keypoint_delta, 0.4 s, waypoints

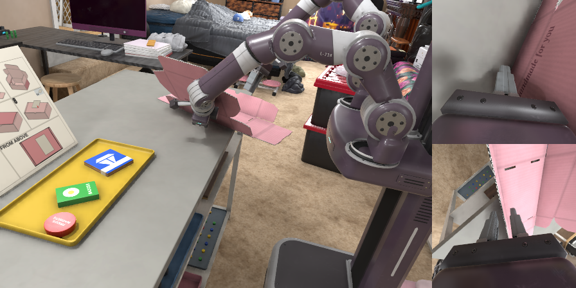R 172 388 1214, -38 89 -24, -52 -42 -74, 28. L 4 445 989, 7 69 72, 19 -72 67, 0. Base. Camera 1283, 5 47 88, 100 -10 0

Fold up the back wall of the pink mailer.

R477554484500500500498500502 L500500500
